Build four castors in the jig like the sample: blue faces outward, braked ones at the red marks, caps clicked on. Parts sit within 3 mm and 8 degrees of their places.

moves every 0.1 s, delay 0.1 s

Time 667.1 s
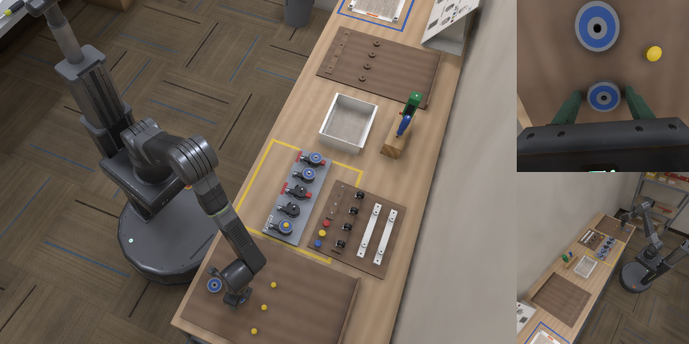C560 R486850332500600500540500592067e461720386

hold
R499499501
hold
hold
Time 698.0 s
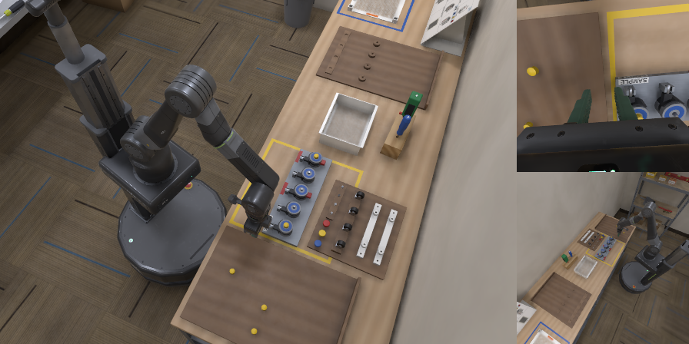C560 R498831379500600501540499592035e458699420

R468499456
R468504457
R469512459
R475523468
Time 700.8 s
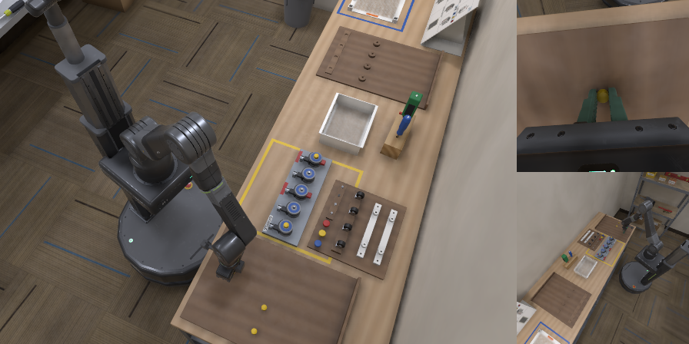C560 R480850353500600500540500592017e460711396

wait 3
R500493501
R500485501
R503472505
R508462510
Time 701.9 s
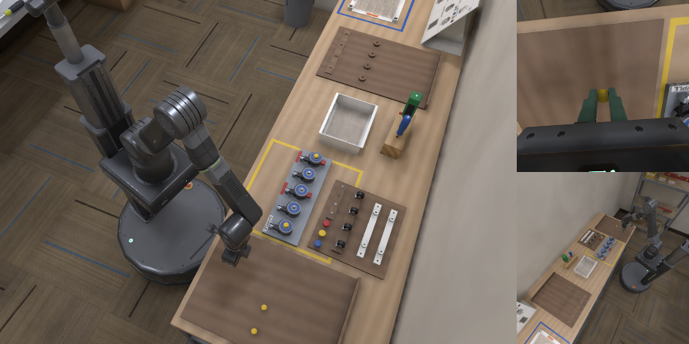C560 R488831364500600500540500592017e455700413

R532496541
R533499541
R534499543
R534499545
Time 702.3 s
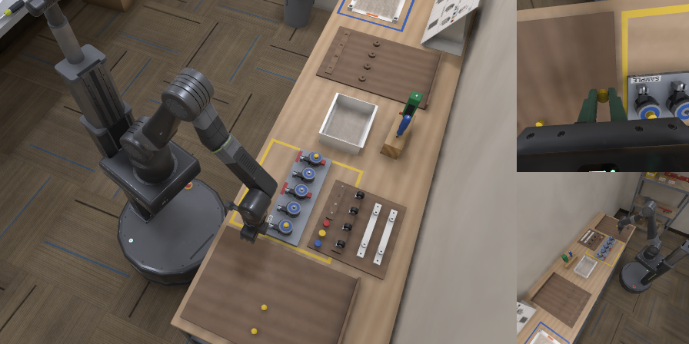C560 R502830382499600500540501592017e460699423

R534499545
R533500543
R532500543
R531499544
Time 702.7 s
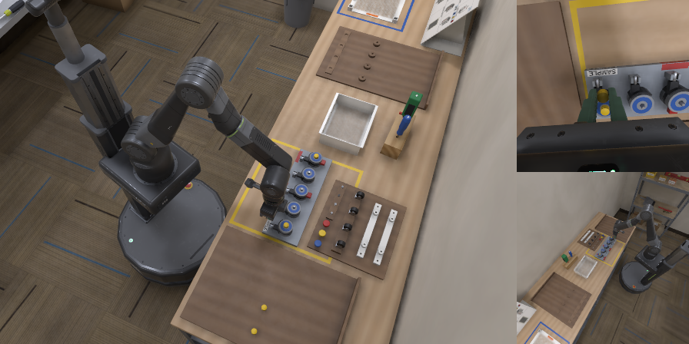C560 R517830402499600500540501592017e467701434

R530501545
R529502544
R531501543
R534499541
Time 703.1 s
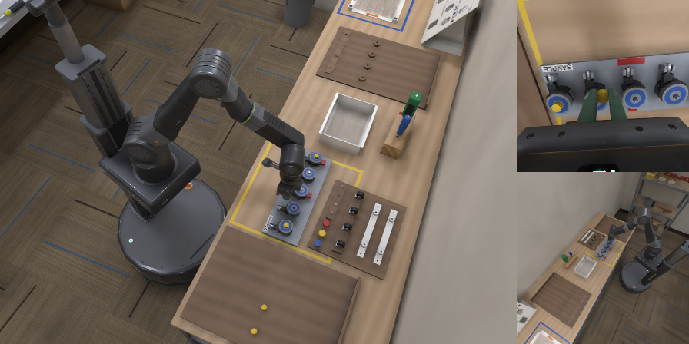C560 R531830421499600500540501592017e473704444

R534499540
R532501540
R527504536
R520508529
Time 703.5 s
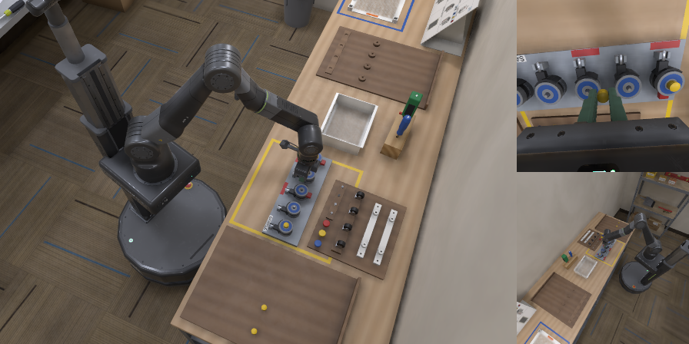C560 R546831439499600500540501592017e480710453

R510510516
R501510506
R498505500500500499500
hold
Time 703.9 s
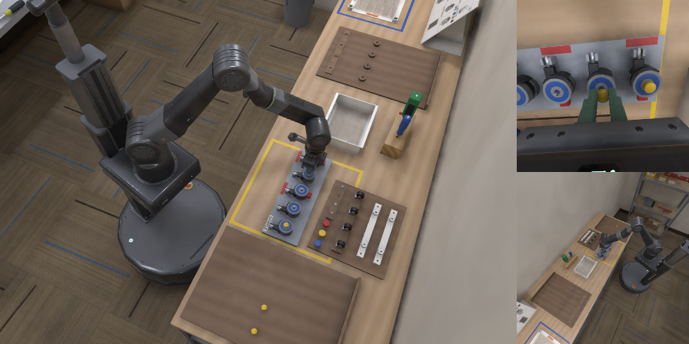C560 R550835446500600500540500592017e483713456

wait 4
R498499500
hold
R498499499
hold
hold
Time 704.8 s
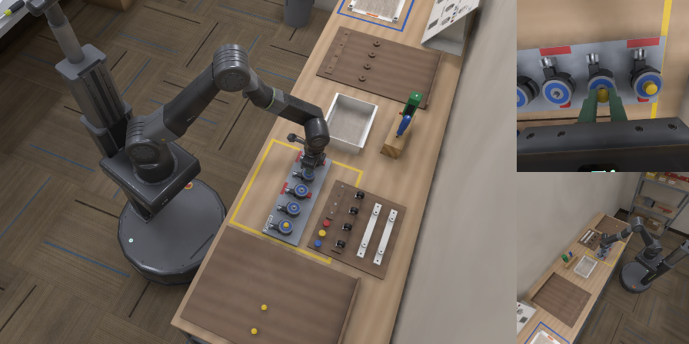C560 R550835445500600500540500592017e483713456

hold
R499500500
R498501500
R498501499
R499501499
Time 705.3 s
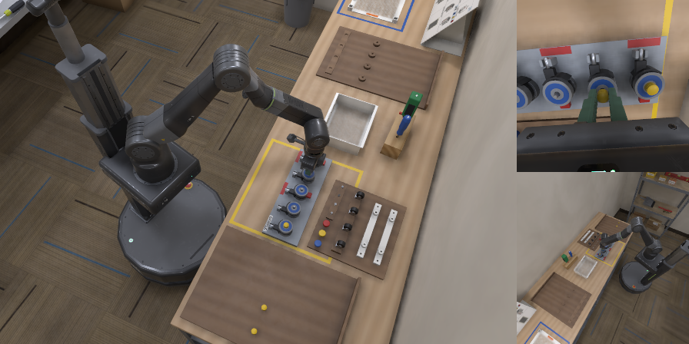C560 R550836445500600500540500592017e483713456

R499502499
R499503500
R499504500
R499504500
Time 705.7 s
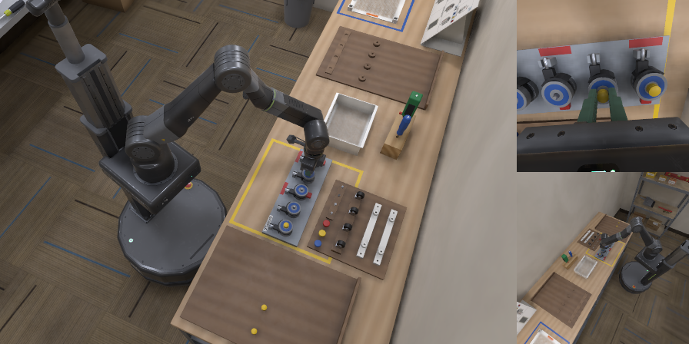C560 R550837445500600500540500592017e484714456

R499503500
R499503500
R499503500
R498504500
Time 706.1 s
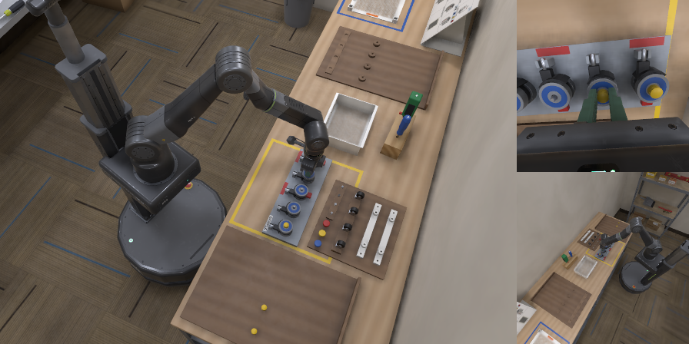C560 R550839445500600500540500592017e484715456

R499504499
R499505499
R499503500
R499500500
R498498499
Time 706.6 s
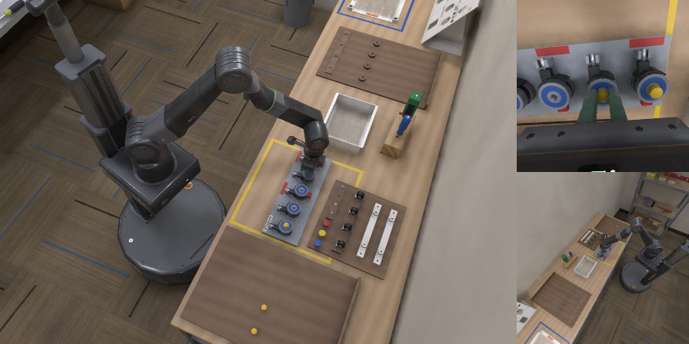C560 R550839445500600500540500592017e484715456

R498497499
hold
hold
hold
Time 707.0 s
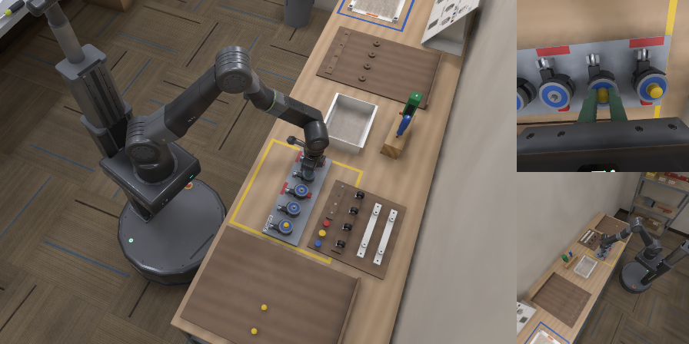C560 R550838445500600500540500592017e484715456

R498500500
R498503500
R498505500
R498506500
R498507500
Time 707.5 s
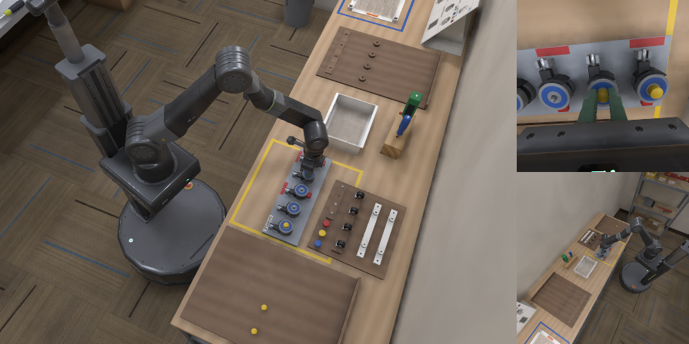C560 R550839445501600500540500592017e484715456

hold
R499505499
R499501499
R499499500
R499497500
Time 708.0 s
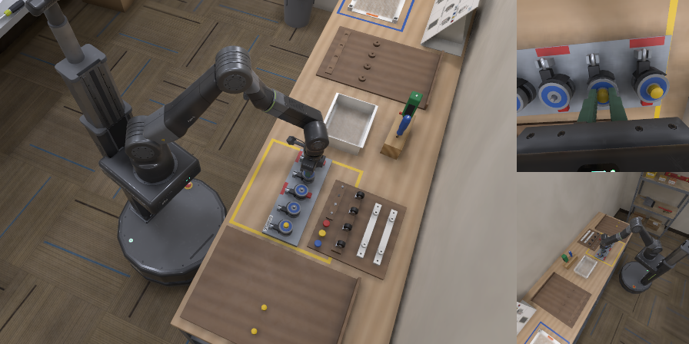C560 R550839445500600500540500592017e484715456

hold
hold
hold
R498501500
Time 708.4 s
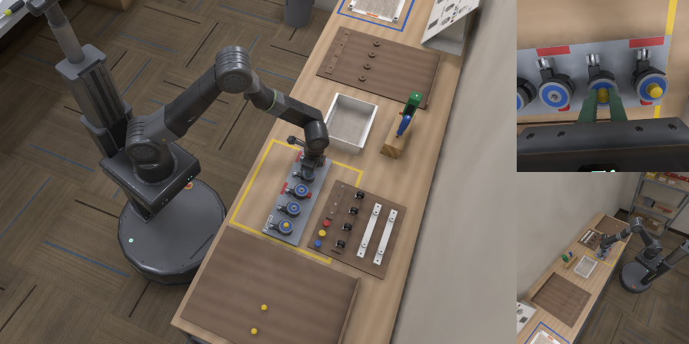C560 R550838445500600500540500592017e484715456

R498504500
R498505500
R497507499
R497508499
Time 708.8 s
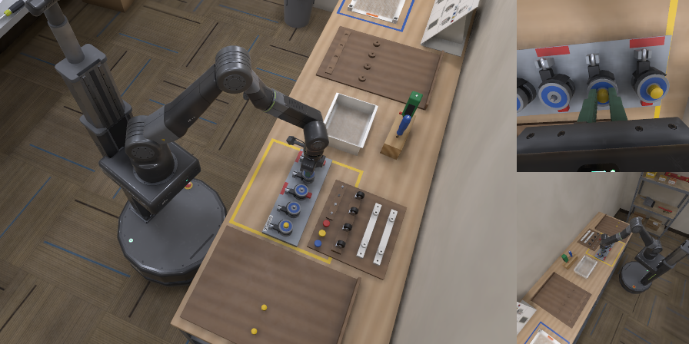C560 R550839445501600500540500592017e484715456

hold
R498505499
R498502499
R498499499
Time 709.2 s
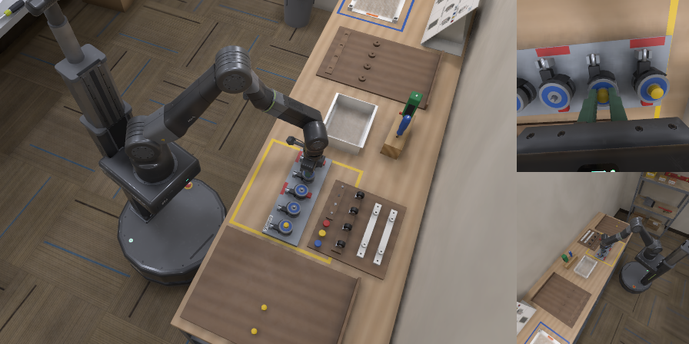C560 R550839445501600500540500592017e484715456

R498496499
hold
hold
hold
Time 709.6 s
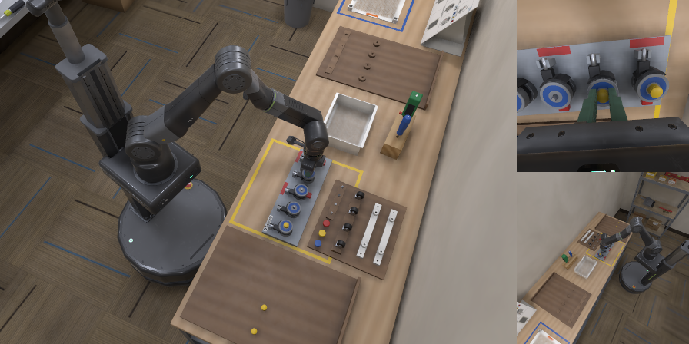C560 R550838445500600500540500592017e484714455

R498501499
R498504499
R499506499
R499507499
R499509499
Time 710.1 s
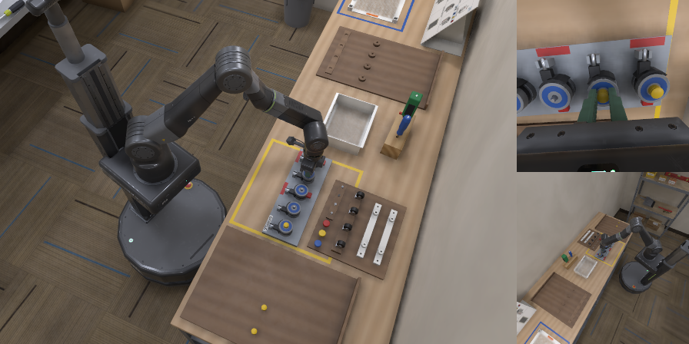C560 R550839445501600500540500592017e485715455

R499509500
R498506500
R497501500
R498498501
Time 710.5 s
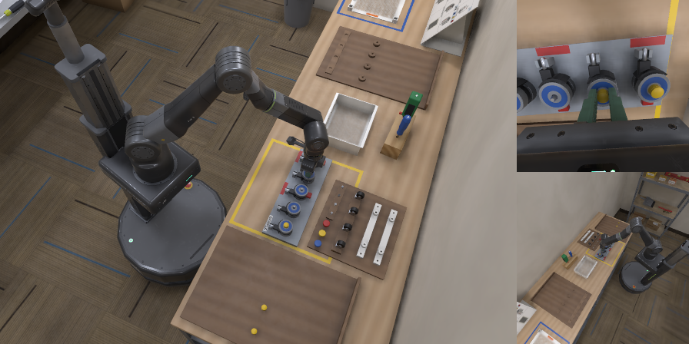C560 R550839445501600500540500592017e484715456

R498496501
R498495500
hold
hold
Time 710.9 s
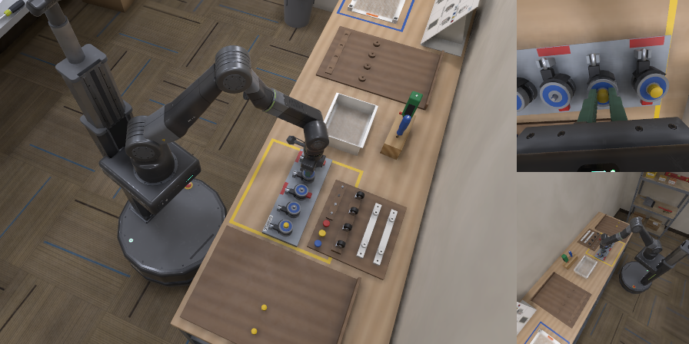C560 R550838445500600500540500592017e484714456

hold
R499501500
R499502500
R498502500
R498501500500500500514
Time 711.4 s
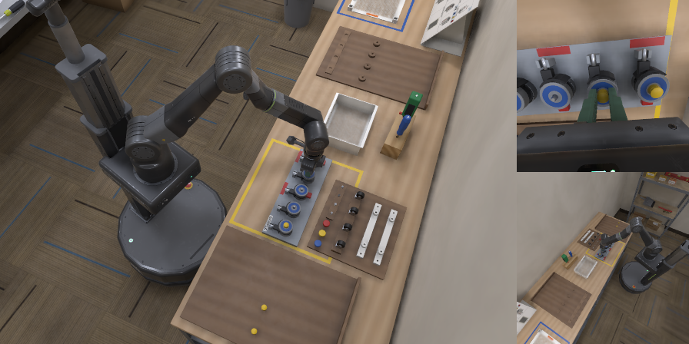C560 R550839445500600500540500592017e484715456

hold
hold
hold
hold
